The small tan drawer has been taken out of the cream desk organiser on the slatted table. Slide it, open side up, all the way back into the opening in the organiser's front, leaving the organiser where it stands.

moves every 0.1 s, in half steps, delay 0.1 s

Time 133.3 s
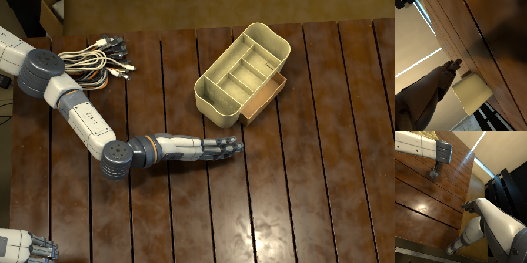C571 R421786289501600501600500495096t515488623i521606624m504606625r487607622l472604602e336762280 L505799356541529587415478548030t556396574i527356597m505347603r482355597l460377585e425785377

hold
hold
hold
Lt509505501i499501501
Lt527530514i497505505m500503502r501501502l501500500
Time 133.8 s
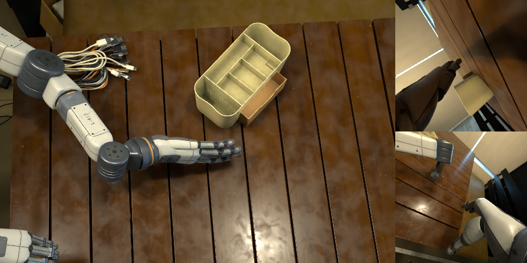C571 R421786289501600501600500495096t515488623i521606624m504606625r487607622l472604602e336762280 L504799356541529586415479548030t556396575i527356597m505347603r482355597l460377585e424785377

Lt526564530i495510508m500510505r502505504l503499500
Lt497593538i495511508m499521507r504507505l506498499
Lt452602525i497509505m499517502r504512505l507498499
Lt437576506m500507496l506499499
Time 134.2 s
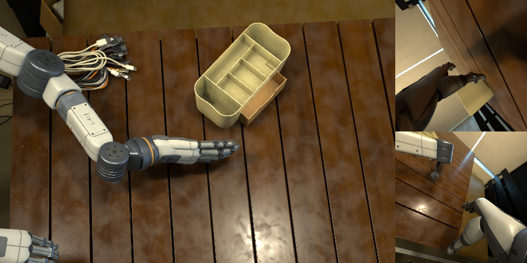C571 R421786289501600501600500495096t515488623i521606624m504606625r487607622l472604602e336762280 L504799356541529586415479548092t576473611i522367605m504364612r485362602l464376584e424785377

Lt453546492m500502497
Lt477521490
Lt491509493m500502500
L502502500498500500500t495503496
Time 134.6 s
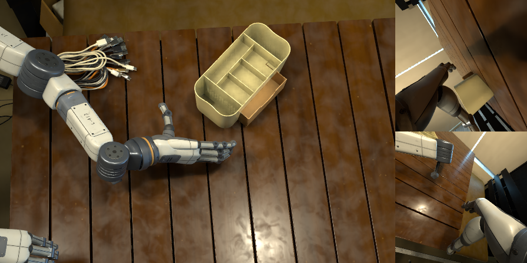C571 R421786289501600501600500495096t515488623i521606624m504606625r487607622l472604602e336762280 L504799356541529586415479548096t518535609i521371607m504369608r487369604l469375584e424785377

L517520517494498498500t498501498
L538544538492494498500
L549554551490492497500
L547544549490494495500
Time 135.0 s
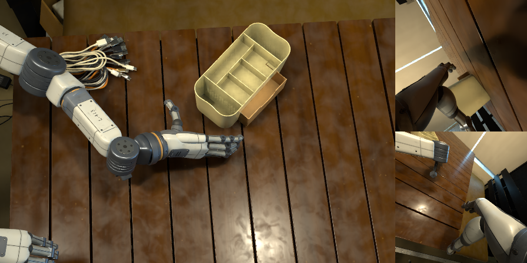C571 R421786289501600501600500495096t515488623i521606624m504606625r487607622l472604602e336762280 L509805361539533586413482546096t515536606i521371607m504370608r487369604l469375583e425786378

L540528542492496496500
L530516532
L517506515498500500500
L508502504
